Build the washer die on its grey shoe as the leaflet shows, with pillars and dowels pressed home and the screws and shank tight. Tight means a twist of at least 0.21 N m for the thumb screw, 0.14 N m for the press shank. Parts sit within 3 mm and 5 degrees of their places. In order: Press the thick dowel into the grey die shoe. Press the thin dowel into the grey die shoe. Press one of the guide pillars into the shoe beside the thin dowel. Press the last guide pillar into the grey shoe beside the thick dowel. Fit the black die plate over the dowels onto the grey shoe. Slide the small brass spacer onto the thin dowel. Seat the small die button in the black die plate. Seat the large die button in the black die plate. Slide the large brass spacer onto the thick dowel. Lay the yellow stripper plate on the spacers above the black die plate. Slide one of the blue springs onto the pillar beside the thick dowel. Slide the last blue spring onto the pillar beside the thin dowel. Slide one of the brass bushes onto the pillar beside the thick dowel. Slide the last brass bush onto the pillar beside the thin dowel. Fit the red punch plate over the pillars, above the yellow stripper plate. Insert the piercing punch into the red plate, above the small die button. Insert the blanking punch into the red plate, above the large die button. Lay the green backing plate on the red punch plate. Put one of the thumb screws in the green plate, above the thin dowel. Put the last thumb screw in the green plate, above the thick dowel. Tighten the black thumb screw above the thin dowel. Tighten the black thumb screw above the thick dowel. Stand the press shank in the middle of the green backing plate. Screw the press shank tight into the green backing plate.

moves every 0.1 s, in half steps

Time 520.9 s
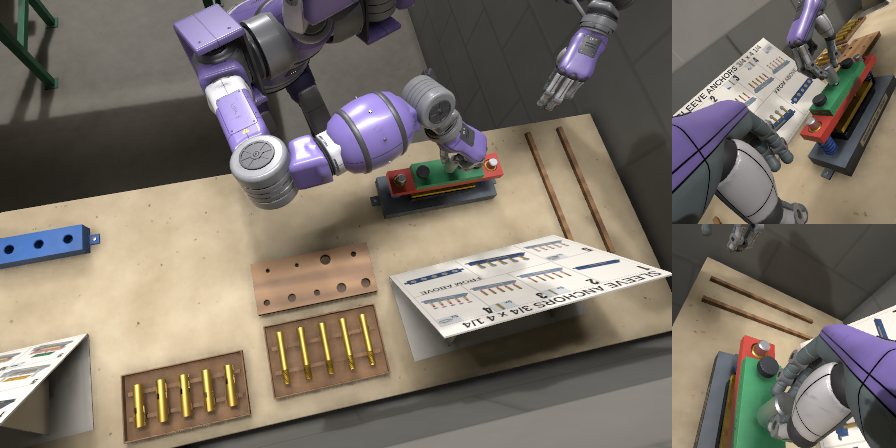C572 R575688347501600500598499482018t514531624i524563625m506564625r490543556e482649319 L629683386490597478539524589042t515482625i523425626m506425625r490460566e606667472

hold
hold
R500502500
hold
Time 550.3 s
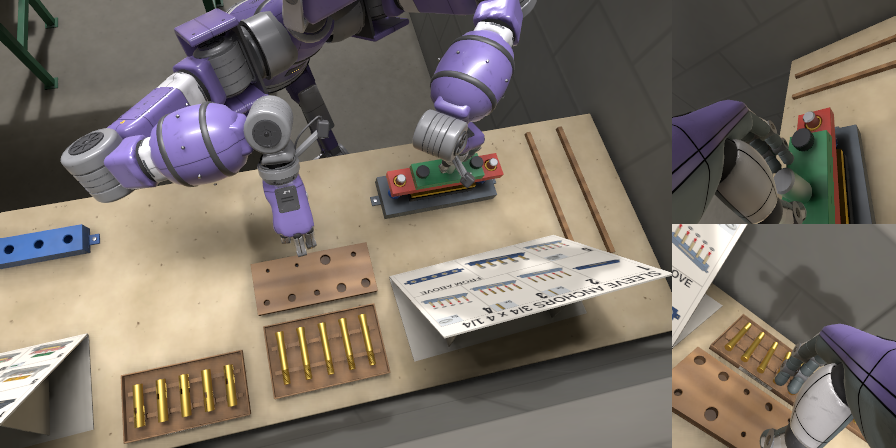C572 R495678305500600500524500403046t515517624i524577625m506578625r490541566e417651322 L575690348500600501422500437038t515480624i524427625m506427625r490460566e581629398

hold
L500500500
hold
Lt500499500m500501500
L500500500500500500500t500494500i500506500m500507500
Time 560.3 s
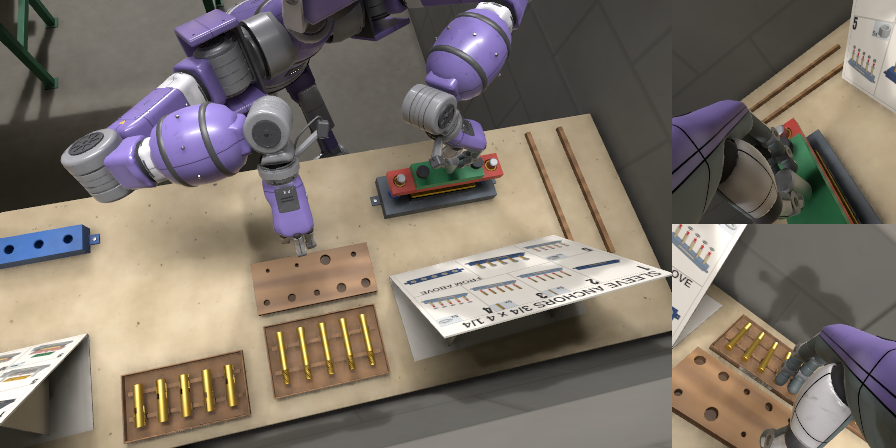C572 R495678305500600500524500403046t515517624i524577625m506578625r490541566e417651322 L575690347500600500401500487018t516471624i524439626m506438625r490459557e587627407

L501502502501570502500m500504498r500499499e548528546
L501502502500572500500r500499499e556546545
L501502502500570500500e552550546
L501502502500568500500e549554548
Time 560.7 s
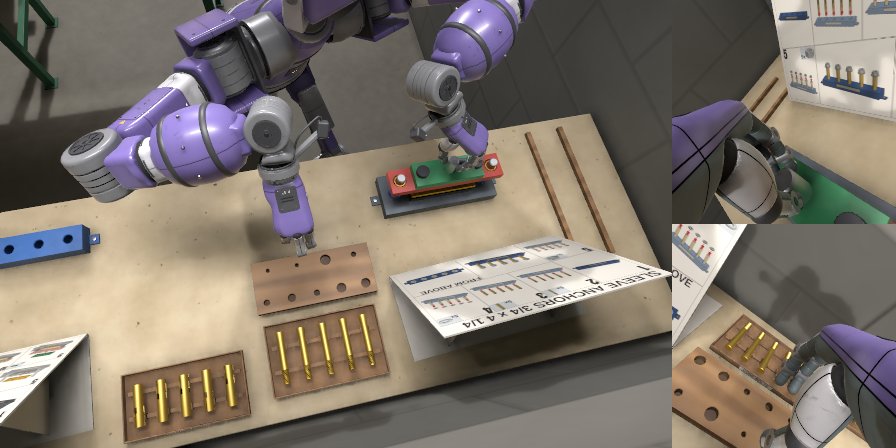C572 R495678305500600500524500403046t515517624i524577625m506578625r490541566e417651322 L575690347500600500407500536018t516471624i524438626m506438625r490458556e597634416

L501502502500570500500e546554551
L501502502500570500500e544560552
L501502502501570502500e537556552
L501502502501570502500e529546553
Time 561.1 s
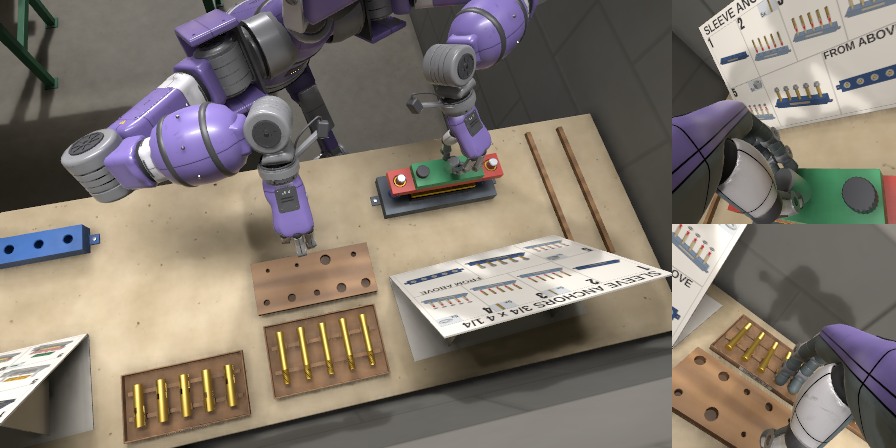C572 R495678305500600500524500403046t515517624i524577625m506578625r490541566e417651322 L575690347501600500434500576018t516471624i524438626m506438625r490458556e605645426

L501502502501572502500e521536554
L501502502500570500500
L501502502501568502500
L503502501501568502500t498490497r500499500
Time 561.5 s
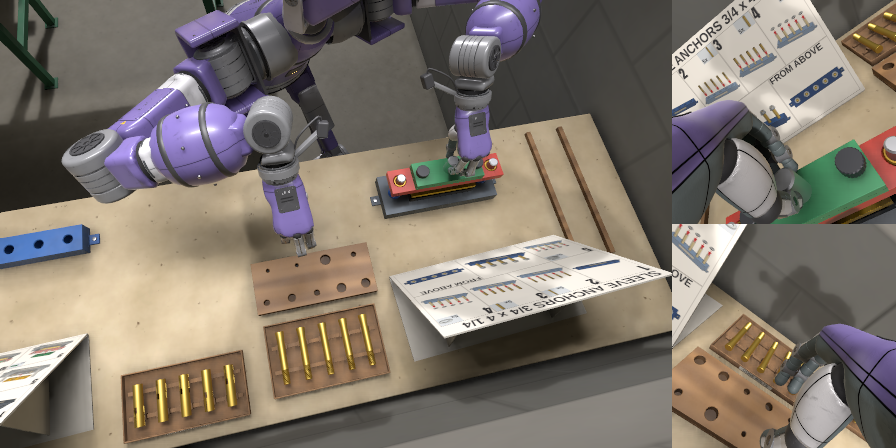C572 R495678305500600500524500403046t515517624i524577625m506578625r490541566e417652322 L575690347501600500478500598018t515470624i524438626m506437625r490458556e608652435

L503502501501572502500
L501502502501570502500e507522512
L503502501501570502500e504518500
L503502501501570502500e503518490
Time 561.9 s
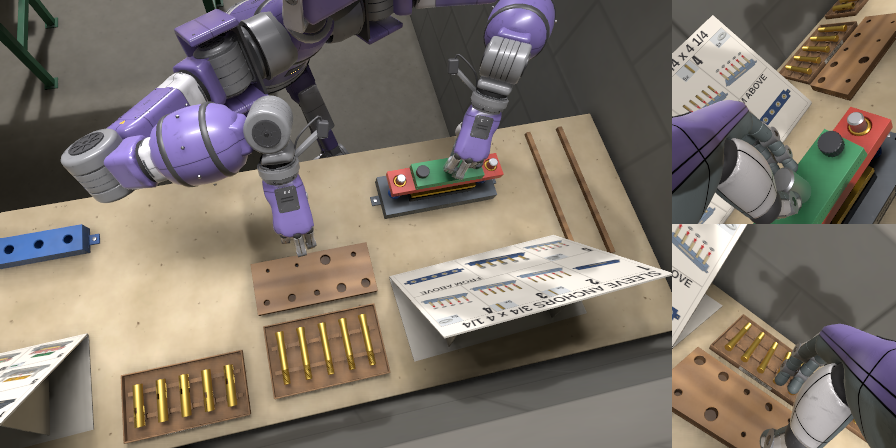C572 R495677305500600500524500403046t515517624i524577625m506578625r490541566e417651322 L575690347501600500528500596018t514470624i524438626m506437625r490457556e610656438

L503502501501570502500e502522478
L503502501501568502500e500518468
L502502499500564500500e498514467
L502502499500558500500e496512463
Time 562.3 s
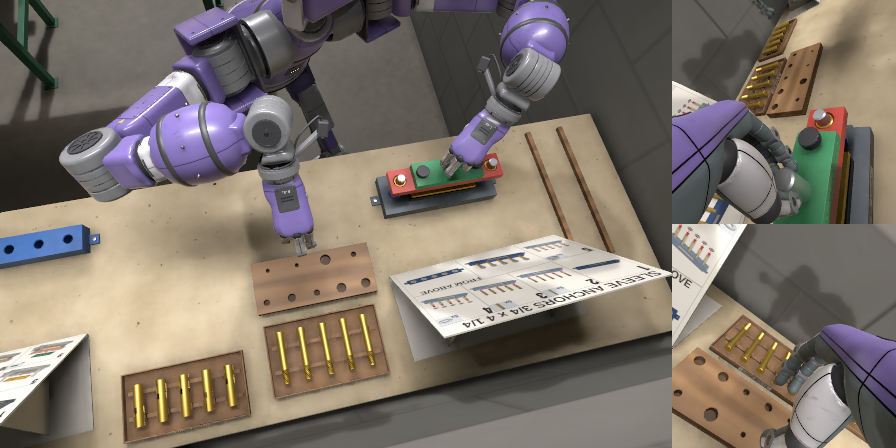C572 R495677305500600500524500403046t515517624i524577625m506578625r490541566e417651323 L575690347500600500569500572018t514470624i524438626m506437625r490457556e610660432

L502502499501546502500e496510467
L502502499501532502500
hold
hold
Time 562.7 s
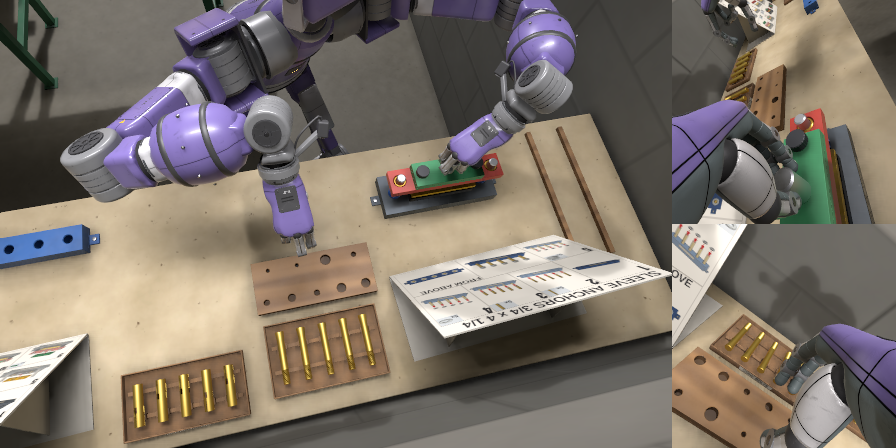C572 R495678305500600500524500403046t515517624i524577625m506578625r490541566e417651323 L575690347500600499584501554018t514470624i524438626m506437625r490457556e609661427

L502502499502500499500
hold
Lt501490497i498508497
Lt501494498i499506498m500503499
Lt500498500i500501500m500501500
Lt500501500i500499500m500499500
Lt500501500i500498500m500498500
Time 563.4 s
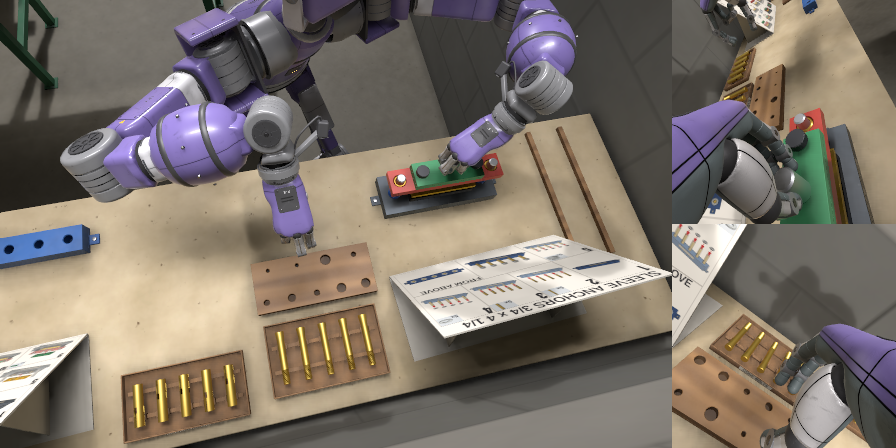C572 R495678305500600500524500403046t515517624i524577625m506578625r490541566e417651322 L575690347500600500585500553020t514471624i524436626m506436625r490457556e609661427

Lt500502500i500498500m500498500
L500502500t500503500i500498500m500498500
Lt500507500i500491500m500493500r500501502
Lt500507500i499490499m500492500r500501505
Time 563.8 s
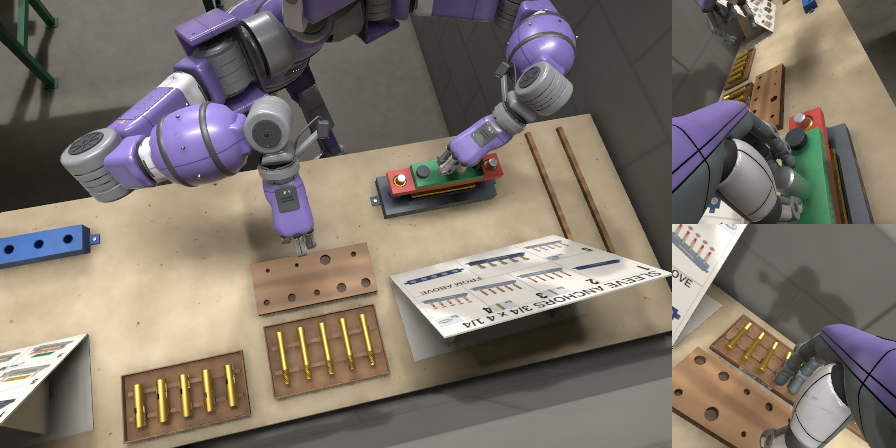C572 R495678305500600500524500403046t515517624i524577625m506578625r490541566e417651322 L575690347500600500584500554031t514476624i524430626m506431625r490458557e609661427

Lt501505500i499493499r500501505
Li500498499r500501506
L500500500500496500500r500501505
L500500500500480500500i500501500r500501504
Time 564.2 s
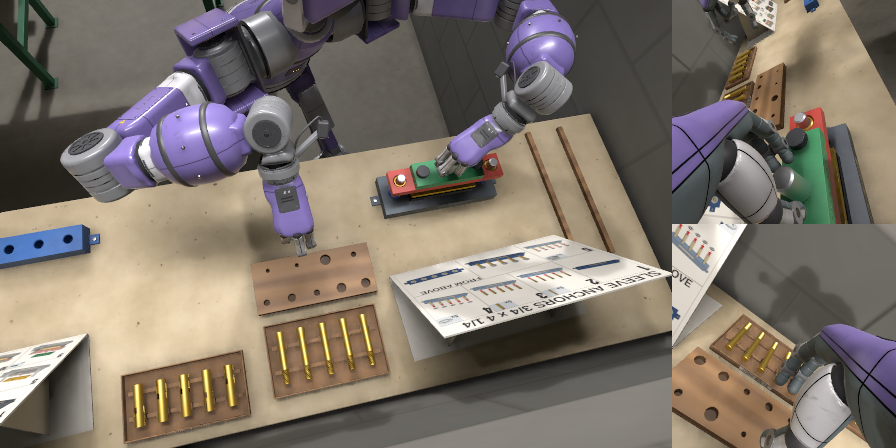C572 R495678305500600500524500403046t515517624i524577625m506578625r490541566e417651322 L575690347500600500584500554039t515480624i524426625m506426625r490459564e609661427

L500498500500462500500
L500498500500440500500
L500500500500424500500
L500500500500412500500e500474545
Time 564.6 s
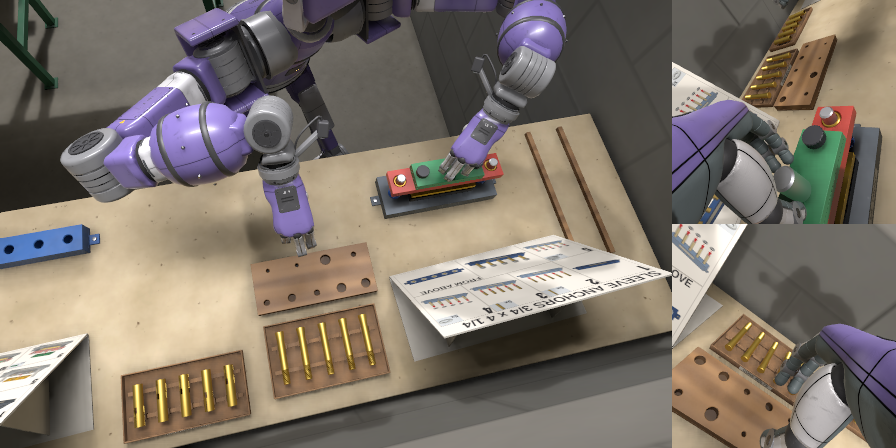C572 R495678305500600500524500403046t515517624i524577625m506578625r490541566e417651322 L575690347500600501557499582039t515480624i524426625m506426625r490459566e610659434

L498498501500404500500
L498498501500402500500
L500498500498400501500
L500500500498400501500
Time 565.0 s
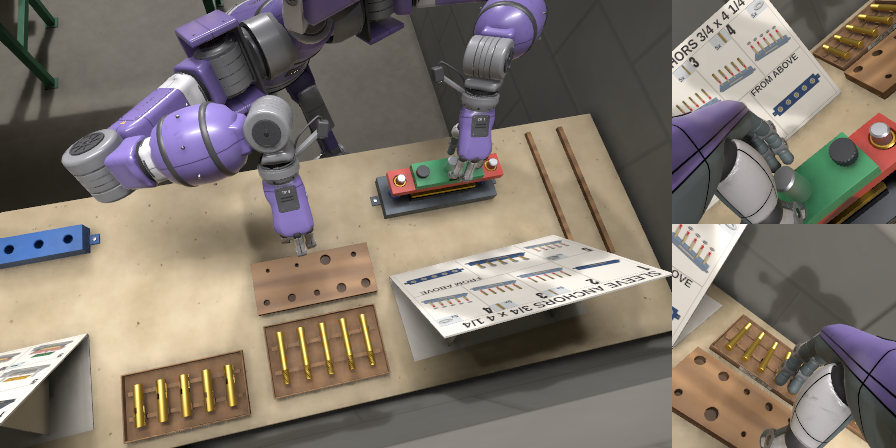C572 R495677305500600500524500403046t515517624i524577625m506578625r490541566e417652322 L575690347500600501492499600039t515480624i524427625m506426625r490459566e609653437

L499500498500400500500e481454452
L499500498500398500500e474448433
L499500498501398497500e468452422
L500500500502400499500e461460416
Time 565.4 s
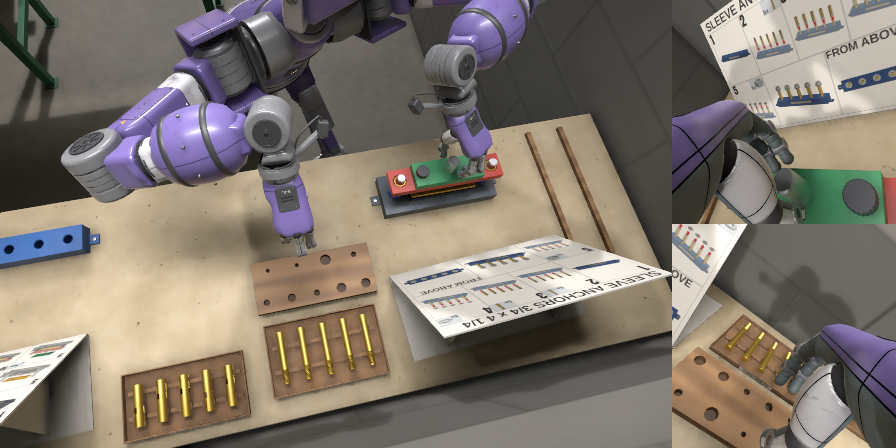C572 R495678305500600500524500403046t515517624i524577625m506578625r490541566e417651322 L575690347500600500424500564039t515480624i524427625m506426625r490459566e604644425

L500502500502402499500e457468416
L498500501502398499500e454472415
L496500501502400499500e451472423
L498500501502400499500e444466434
